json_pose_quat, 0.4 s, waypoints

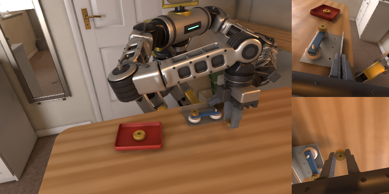R 435 -261 836, 0 -1 -100, 86 -51 0, 25. L 316 -165 802, -50 -74 -45, -83 56 0, 3. Base. Camera 612 -709 1189, -67 55 -51, 67 73 -9
{"right": {"position": [0.435, -0.261, 0.836], "rotation": [0.003, 0.869, 0.495, 0.000], "gripper": 0.025}, "left": {"position": [0.316, -0.165, 0.802], "rotation": [0.462, 0.401, -0.751, 0.248], "gripper": 0.003}, "base": [0.000, 0.000, 0.000]}

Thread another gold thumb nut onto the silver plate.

{"right": {"position": [0.407, -0.243, 0.843], "rotation": [-0.001, 0.869, 0.495, -0.002], "gripper": 0.000}, "left": {"rotation": [0.462, 0.400, -0.751, 0.248], "gripper": 0.000}}
